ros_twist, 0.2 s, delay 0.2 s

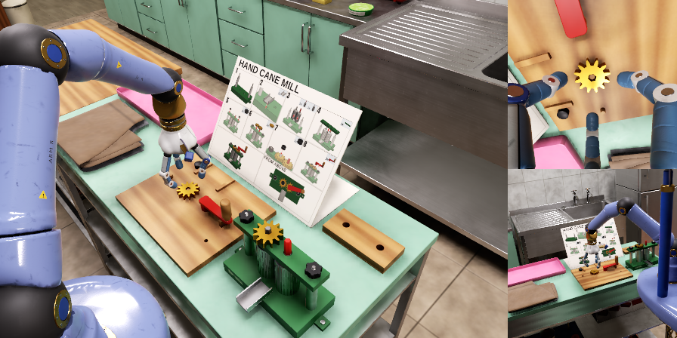R 475 299 67, 0 0 -100, -70 71 0, 68, tips 0 -42 147, 36 21 146, -36 21 146. Base. Camera 116 -414 720, 49 59 -64, 74 -67 -5

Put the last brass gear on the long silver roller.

twist: {linear: {x: -0.001, y: 0.002, z: -0.102}, angular: {x: 0.00, y: 0.00, z: 0.00}}
gripper: {position: 0.068}
thumb: {thumb_x: 0.000, thumb_y: 0.000, thumb_z: 0.000}
index: {index_x: 0.000, index_y: 0.000, index_z: 0.000}
middle: {middle_x: 0.000, middle_y: 0.000, middle_z: 0.000}
cmd_vel: {linear: {x: 0.000, y: 0.000}, angular: {z: 0.00}}
